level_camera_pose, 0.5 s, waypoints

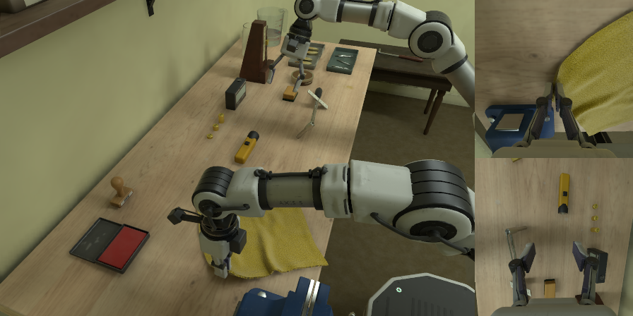R 125 529 951, -28 93 -25, -93 -21 30, 67. L -41 648 416, 0 100 0, 43 0 90, 5. Camera 687, -1 65 76, 100 2 0
R531632488472593475407479530067 L490662354500600500543500590005

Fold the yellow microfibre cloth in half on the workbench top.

L479661353500600499552501585000
